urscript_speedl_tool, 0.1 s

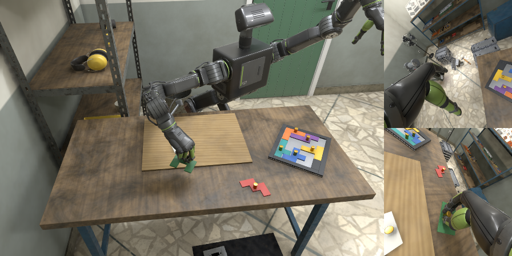R -32 746 712, -2 100 0, 82 2 -57, 4, tips 15 37 123, 24 55 125, 6 59 125, -10 43 56, -22 42 51. L 673 423 978, -1 100 0, -54 0 84, 96, tips 15 12 123, 21 -106 124, 4 -106 125, -13 -107 122, -28 -104 102. Base. Camera 1687, 0 64 76, 100 1 0

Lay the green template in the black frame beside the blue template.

speedl(in_tool([0.208, 0.190, -0.004, 0.00, -0.01, 0.92]), a=5) # right
rq_move(255) # right
set_thumb([0.000, 0.000, 0.000]) # right
set_index([0.000, 0.000, 0.000]) # right
set_middle([0.000, 0.000, 0.000]) # right
set_ring([0.000, 0.000, 0.000]) # right
set_little([0.000, 0.000, 0.000]) # right
speedl(in_tool([0.000, 0.000, 0.000, 0.00, 0.00, 0.00]), a=5) # left
rq_move(0) # left
set_thumb([0.000, 0.000, 0.000]) # left
set_index([0.000, 0.000, 0.000]) # left
set_middle([0.000, 0.000, 0.000]) # left
set_ring([0.000, 0.000, 0.000]) # left
set_little([0.000, 0.000, 0.000]) # left
set_base([0.000, 0.000, 0.00])
